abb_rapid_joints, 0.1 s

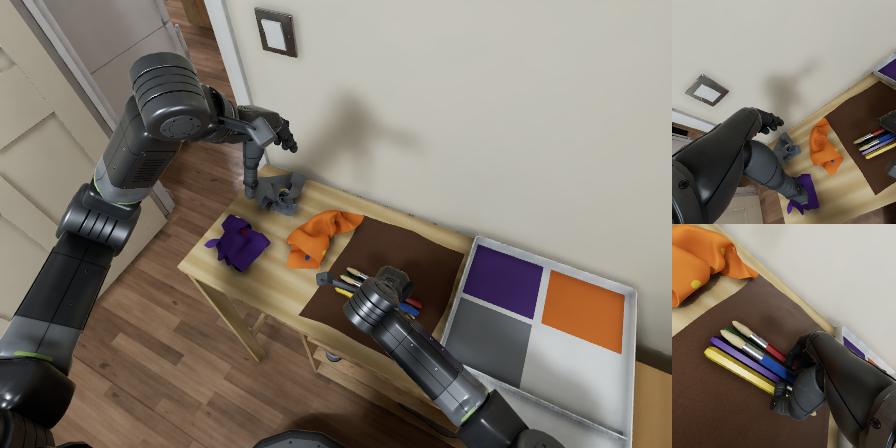R joints 60 19 -76 95 26 -83 72, 513 -21 851, 0 0 -100, 100 -1 0, 15, tips 18 26 107, 17 67 108, 7 44 70, -10 41 61, -22 40 55. L joints 83 33 -39 104 55 -115 45, 498 191 1184, 0 0 -100, -100 0 0, 96, tips 15 12 123, 21 -106 124, 4 -106 125, -13 -107 122, -28 -104 102. Torso joints 311. Base. Camera 182 -123 1613, 50 31 -81, 47 -88 -5
T_ROB_R: MoveAbsJ [60.2,19.4,-75.5,95.0,25.7,-83.1,71.7], vmax, fine, tool0;
T_ROB_R: g_MoveTo 14.6;
T_ROB_R: Set_thumb [17.5,25.8,106.9];
T_ROB_R: Set_index [17.3,66.8,108.0];
T_ROB_R: Set_middle [6.7,43.9,69.9];
T_ROB_R: Set_ring [-9.9,40.9,60.6];
T_ROB_R: Set_little [-21.7,40.1,54.6];
T_ROB_L: MoveAbsJ [82.5,33.2,-39.1,104.0,55.3,-115.3,45.4], vmax, fine, tool0;
T_ROB_L: g_MoveTo 96.0;
T_ROB_L: Set_thumb [15.0,12.0,123.1];
T_ROB_L: Set_index [21.1,-105.7,124.2];
T_ROB_L: Set_middle [4.0,-106.2,125.3];
T_ROB_L: Set_ring [-12.6,-106.9,121.5];
T_ROB_L: Set_little [-28.2,-104.4,102.2];
Set_torso [310.5];
Set_base [0.0,0.0,0.0];

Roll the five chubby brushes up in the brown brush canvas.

T_ROB_R: MoveAbsJ [60.3,19.4,-75.5,95.1,25.8,-83.2,71.7], vmax, fine, tool0;
T_ROB_R: g_MoveTo 15.1;
T_ROB_R: Set_thumb [17.5,24.9,106.8];
T_ROB_R: Set_index [17.2,67.2,108.0];
T_ROB_R: Set_middle [5.8,43.8,73.7];
T_ROB_R: Set_ring [-9.9,40.9,62.6];
T_ROB_R: Set_little [-21.7,40.1,56.6];
Set_base [0.0,0.1,0.0];
